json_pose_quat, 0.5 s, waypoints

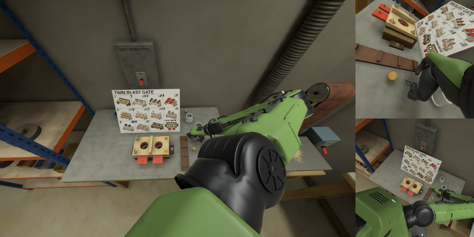R 269 -418 33, 1 0 -100, 95 30 1, 14, tips 17 27 106, 17 68 108, 7 43 74, -10 40 66. Base. Head -49 52. Camera 100 -57 740, 41 -47 -78, -75 -66 0
{"arm": {"position": [0.269, -0.418, 0.033], "rotation": [0.003, 0.591, 0.807, 0.004], "gripper": 0.014, "thumb": [0.017, 0.027, 0.106], "index": [0.017, 0.068, 0.108], "middle": [0.007, 0.043, 0.074], "ring": [-0.010, 0.040, 0.066]}, "base": [0.000, 0.000, 0.000], "head": [-0.849, 0.900]}

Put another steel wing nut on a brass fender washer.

{"arm": {"position": [0.270, -0.418, -0.001], "thumb": [0.017, 0.026, 0.107]}}
